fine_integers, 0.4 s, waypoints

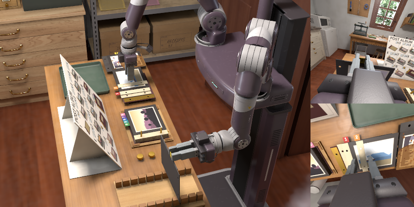R 397 -262 943, 0 0 -100, -7 -100 0, 36. L 436 383 1083, 100 -3 -6, -3 -100 -1, 18. Base. Camera 842 1343 2129, -26 -73 -63, -95 32 2
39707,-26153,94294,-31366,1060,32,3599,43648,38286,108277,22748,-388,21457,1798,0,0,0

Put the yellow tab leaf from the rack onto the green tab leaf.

39668,-26282,94271,-31356,1059,28,3599,42533,35163,109661,27948,1411,17823,5,21,6,5
